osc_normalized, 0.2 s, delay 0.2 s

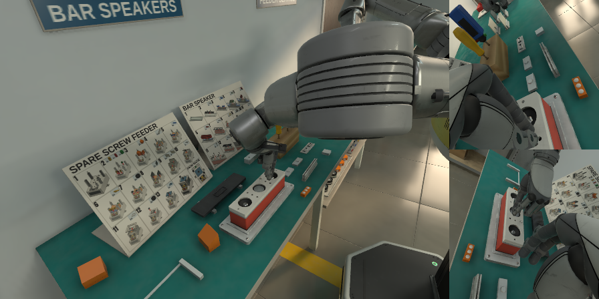R 454 -38 209, 0 0 -100, 56 83 0, 70, tips 11 7 134, 26 94 135, 7 94 135, -11 44 72. L 546 182 116, -1 0 -100, 2 100 0, 0, tips 17 -42 134, 18 -54 135, 7 -47 74, -11 -44 66. Base. Camera 354 772 565, 44 -75 -49, -89 -45 -11

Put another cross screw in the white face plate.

[0.000, 0.002, 0.000, 0.000, 0.000, 0.000, -0.36, 0.000, 0.000, 0.000, 0.000, 0.000, 0.000, 0.000, 0.000, 0.000, 0.000, 0.000, 0.000, 0.090, -0.143, 0.005, 0.000, 0.000, 0.000, 0.88, -0.006, 0.043, 0.002, -0.002, -0.043, 0.002, 0.000, 0.001, 0.010, 0.000, 0.000, 0.000, 0.000, 0.000, 0.000]
